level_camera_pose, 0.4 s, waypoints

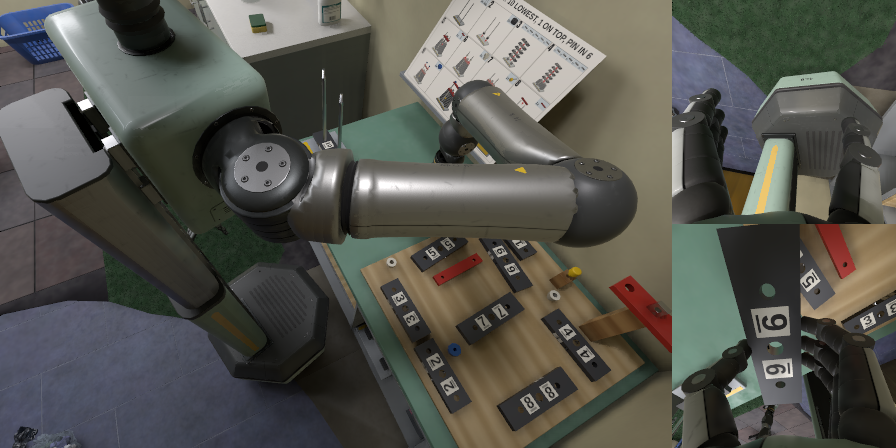R 256 685 469, 2 100 -1, -8 -1 -100, 48, tips 0 -43 144, 23 24 146, 0 23 147, -23 24 146. L -532 1229 655, -5 98 -20, 89 13 43, 126, tips 0 76 145, 23 -74 147, 0 -74 147, -23 -74 147. Base. Camera 1701, 2 86 51, 100 -2 0
R564671367502600499492499400048t500500500i500500500m500500500r500500500 L367807414495598480589513543126t500500500i500500500m500500500r500500500 B500500500

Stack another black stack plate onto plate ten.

R549650396502600500457500410034t500525495i500485495m500485495r500486496
